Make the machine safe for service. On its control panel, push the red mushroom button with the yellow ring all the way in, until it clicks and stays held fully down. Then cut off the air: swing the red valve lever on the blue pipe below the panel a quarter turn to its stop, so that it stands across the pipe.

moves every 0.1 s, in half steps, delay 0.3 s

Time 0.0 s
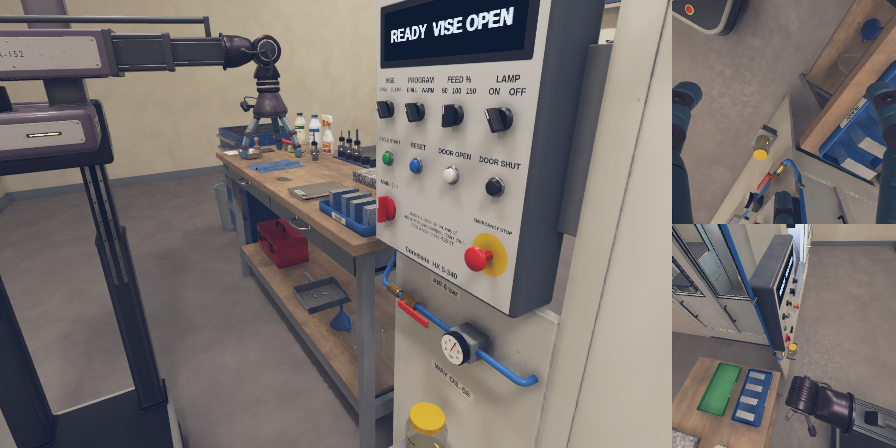C520 R456544518500600500588500547142t500418647i571541647m429541647e433482510

hold
R507500488504502498500t500505500i496498500m504498500
R518500469508506494500
R538498440517512490500i496498500m504498500
R553494412525518483500t500503500i497498500m503498500
R567490390533522480500t500503500i496498500m503498500
R573486379533524477500t500503500m503498500
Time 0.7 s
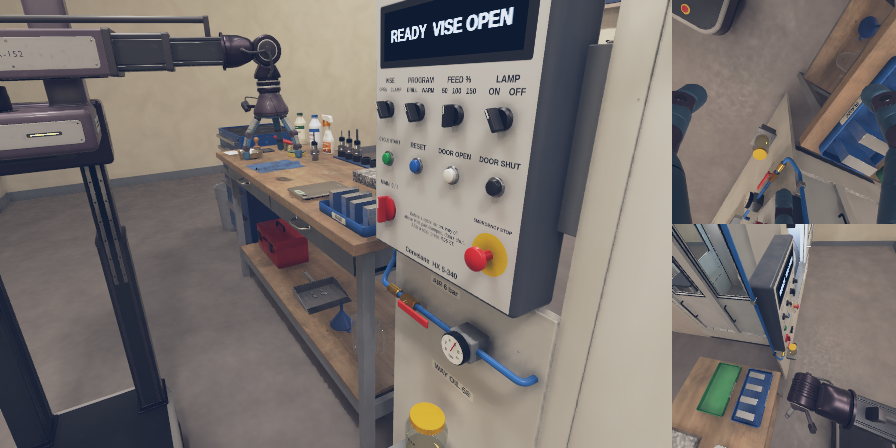C520 R458544516502600503589497546139t500423647i567539647m433539647e433482508

R573480374533524477500t500503500i497498500m503498500
R574476376533526477500t500503500i497498500m503498500
R574472376533524477500t500503500i497498500m503498500
R574468376533524477500t500503500i497498500m503498500
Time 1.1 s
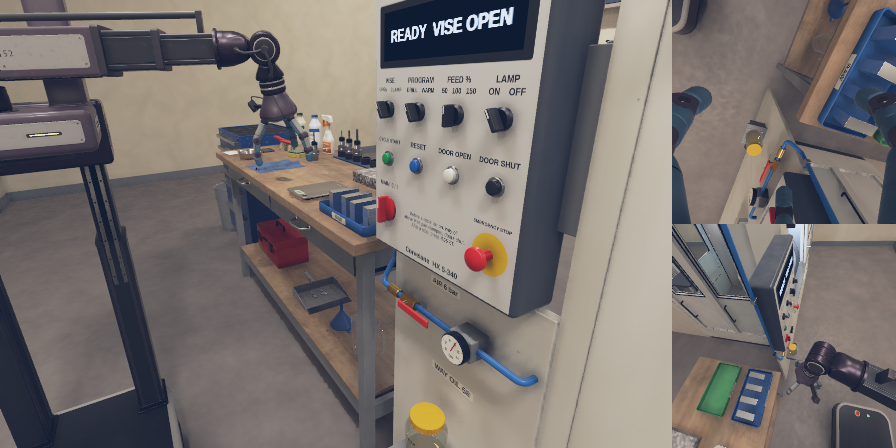C520 R469542499514597519593481533130t500426647i563536647m437536647e436482487

R574464376533524477500t500503500i497498500m503498500
R572460377534524479500t500503500i497498500m503499500
R571458380533524480500t500503500i497498500m503499500
R570454382533524480500t500503500i497498500m503498500
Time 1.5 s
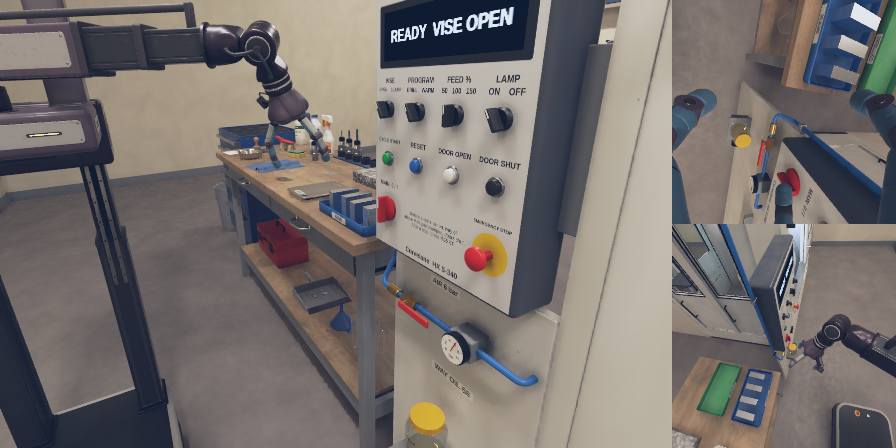C520 R482537480529589534592465515122t500430647i559534647m440534647e439482462

R571452384532524478500t500503500i497498500m503498500
R569450385530522479500t500503500i497498500m503498500
R569448385530522479500t500503500i497498500m503498500
R569446385530522479500t500503500i497498500m503498500
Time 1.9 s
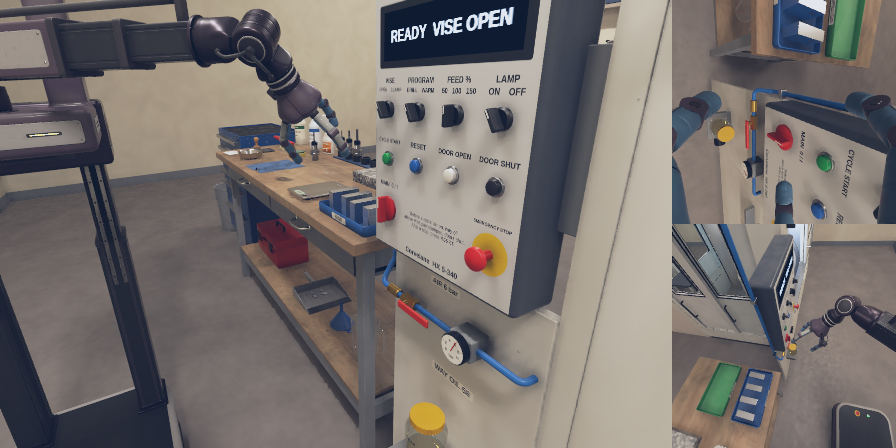C520 R494530460544578545588454494114t500434647i556532647m444532647e443482440

R570444387530522479500t500503500i496498500m503498500
R571444389531522481500t500503500m503498500
R571444389529522482500t500503500i496498500m504498500
R570442387529522482500t500503500i496498500
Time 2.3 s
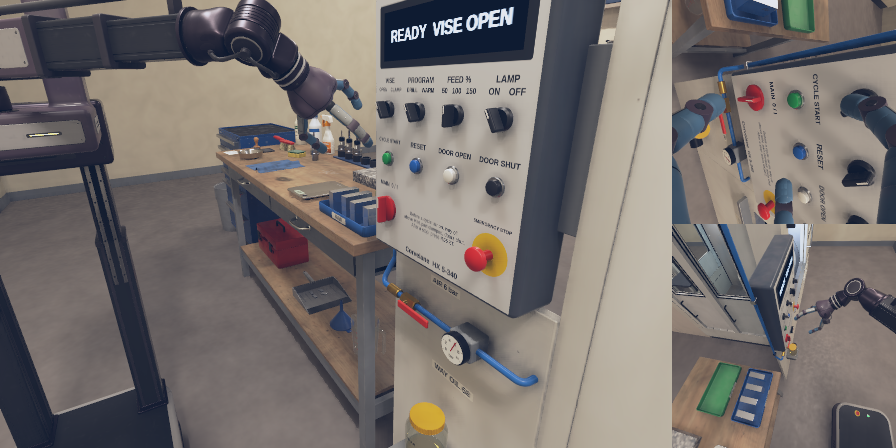C520 R506521442558563551581447475107t500438647i553530647m447530647e447482420

R570442387529520482500t500503500i496498500m504498500
R569440389529520482500t500503500i496498500m504498500
R572442390529520482500t500503500i496498500m504498500
R572442390527520483500t500504500i496498500m504498500
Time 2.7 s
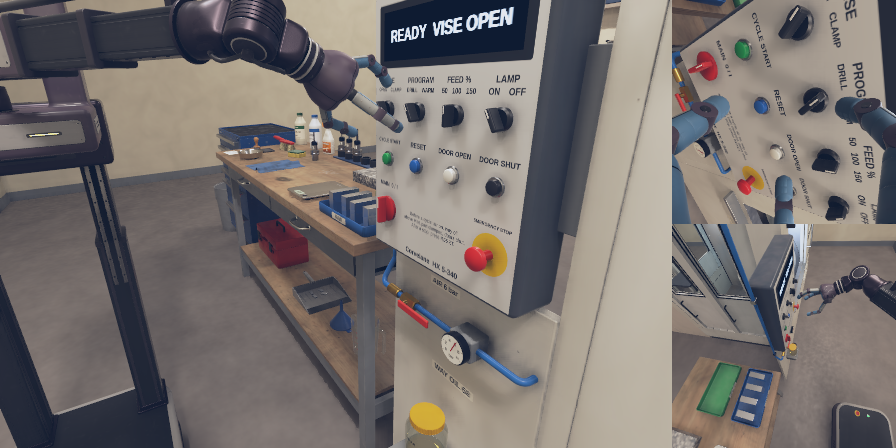C520 R519512424570548553571445457098t500441647i548528647m451528647e452482403

R573444392526520481500i496498500m504498500
R572444390524520482500t500503500i496498500m504498500
R564452403522516485500t500503500i496498500m504498500
R552462420517512490500t500504500i496497500m504498500
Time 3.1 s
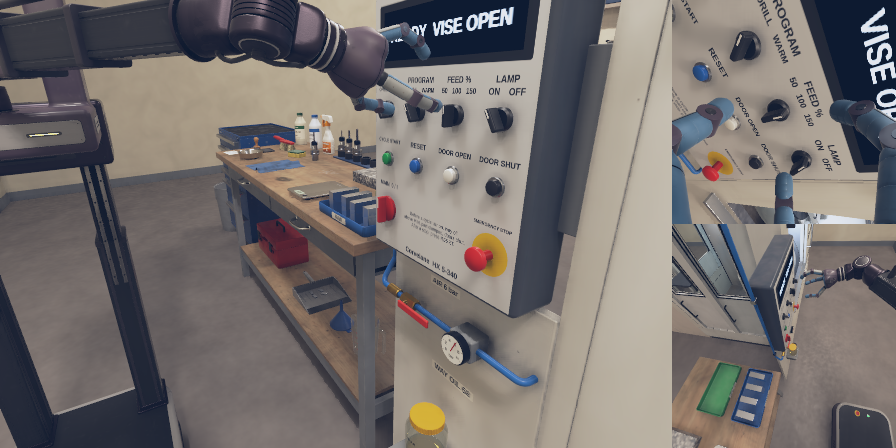C520 R531502406579532551560447441089t500445647i544526647m455526647e459482387

R535476448512508492500t500504500i496497500m504497500
Rt500505500i496497500m504497500
Rt500505500i495497500m504497500
Rt500505500i495498500m505497500
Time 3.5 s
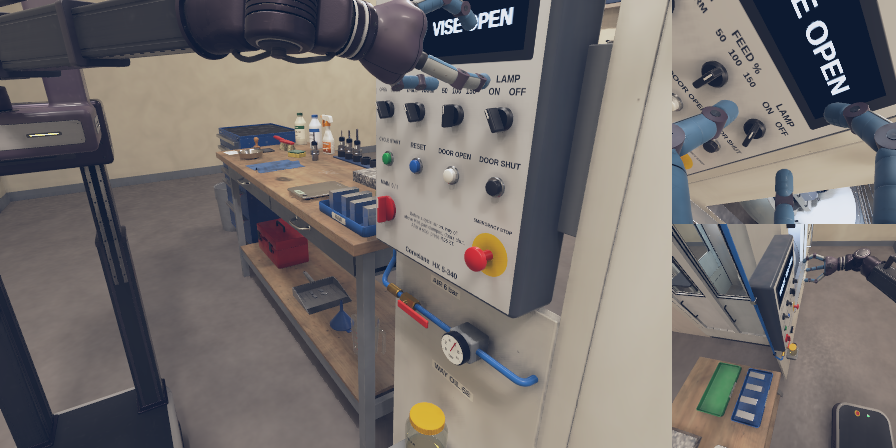C520 R541495390586520547551450430080t500449647i540523647m459524647e466482374

Rt500505500i495498500m505497500
Rt500505500i495497500m505497500
Rt500505500i495497500m505497500
Rt500505500i495497500m505497500
